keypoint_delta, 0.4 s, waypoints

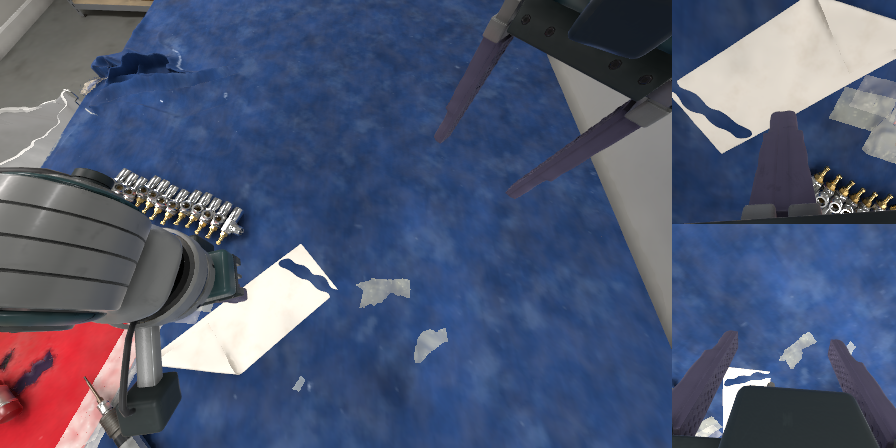R 148 187 147, 0 100 0, 66 0 -75, 80. L -138 329 21, -4 100 -2, -97 -4 -25, 0. Camera 1239, 0 93 36, 100 0 0

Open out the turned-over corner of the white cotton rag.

R500500500500500500500500500 L486527429504501490498501503
